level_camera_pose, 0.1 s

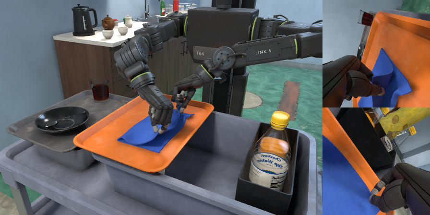R -8 344 580, -12 96 -25, 88 -2 -47, 0, tips 11 35 103, 14 46 104, 6 38 53, -9 36 47, -18 35 43. L 59 355 722, -25 87 -43, 88 2 -48, 0, tips 12 -35 106, 15 -45 106, 6 -37 59, -8 -34 53, -17 -33 48. Camera 1291, 0 43 90, 100 0 0
R498586395488596475588498453000t500500500i500500500m500500500r500500500l500500500 L515589431475587457588502452000t500500500i500500500m500500500r500500500l500500500

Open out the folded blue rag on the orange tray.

R496581396t504516493i503484491 L513584431t503471488i504526487m500500497r499500498l500500499
